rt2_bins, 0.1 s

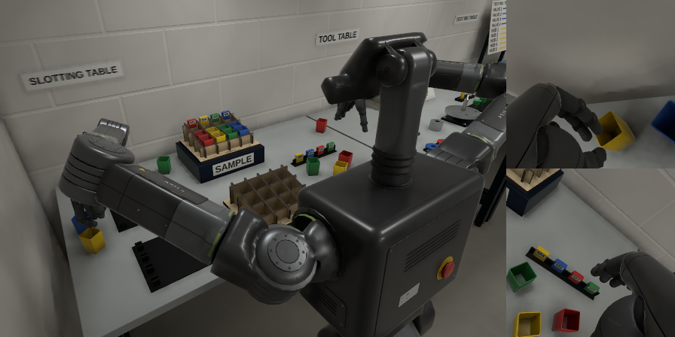R 425 -364 204, 0 0 -100, 100 0 0, 96, tips 15 -12 123, 21 106 124, 4 106 125, -13 107 122, -28 104 102. L 536 436 93, -1 -1 -100, 52 -85 0, 14, tips 15 -33 124, 23 -61 126, 6 -62 126, -9 -40 66, -22 -39 59. Base. Camera -223 430 634, 72 -45 -53, -54 -84 -1

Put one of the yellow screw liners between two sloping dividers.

0 128 128 128 128 128 128 0 128 128 128 128 128 128 128 128 128 128 128 128 128 128 128 128 130 127 128 128 129 218 128 128 128 128 128 128 128 128 128 128 128 128 128 128 128 128 128 128
